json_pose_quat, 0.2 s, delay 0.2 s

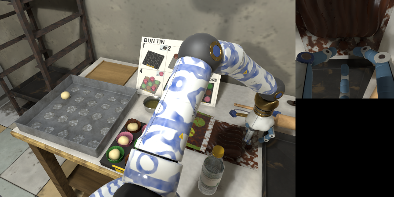R 563 -237 59, 7 -7 -99, 88 -47 10, 39, tips 0 -27 146, 24 14 146, -24 14 146. Base. Camera -69 -81 706, 70 32 -64, 40 -92 -3
{"arm": {"position": [0.563, -0.237, 0.059], "rotation": [0.049, 0.856, 0.514, 0.013], "gripper": 0.039, "thumb": [0.000, -0.027, 0.146], "index": [0.024, 0.014, 0.146], "middle": [-0.024, 0.014, 0.146]}, "base": [0.000, 0.000, 0.000]}

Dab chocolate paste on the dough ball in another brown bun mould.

{"arm": {"position": [0.563, -0.237, 0.054], "rotation": [0.052, 0.856, 0.514, 0.015], "thumb": [0.000, -0.027, 0.147], "middle": [-0.023, 0.013, 0.146]}}
